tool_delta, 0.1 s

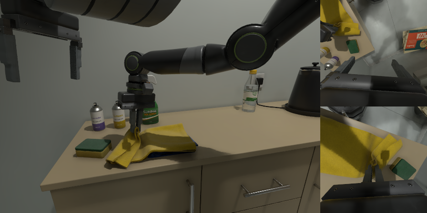R -91 217 480, -12 99 -7, -84 -14 -52, 8. L -225 20 324, -15 99 -4, -37 -9 -92, 110. Camera 286, -1 29 96, 100 4 0

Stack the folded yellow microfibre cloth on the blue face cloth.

R499481483499504482499 L500500500500500500500
